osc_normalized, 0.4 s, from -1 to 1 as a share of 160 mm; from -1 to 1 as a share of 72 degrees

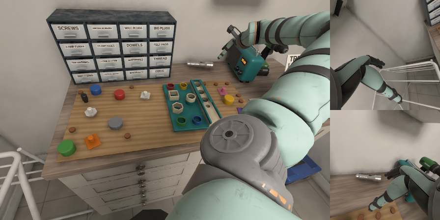R 297 -802 189, 50 4 -86, 19 -98 7, 80, tips 13 -7 104, 18 86 105, 4 86 105. L 481 202 369, 0 0 -100, -100 0 0, 81, tips 13 10 103, 18 -89 104, 3 -90 105. Base. Head -52 42. Camera 93 -67 491, 39 -58 -71, -78 -62 7

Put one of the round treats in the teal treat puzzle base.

[-0.102, -0.008, -0.223, -0.012, 0.188, 0.089, -0.98, 0.000, 0.000, 0.000, 0.000, 0.000, 0.000, 0.000, 0.000, 0.000, 0.000, 0.000, 0.000, 0.000, 0.000, 0.000, -1.00, 0.000, 0.000, 0.000, 0.000, 0.000, 0.000, 0.000, 0.000, 0.000, 0.000, 0.000, 0.000, 0.000, 0.000]
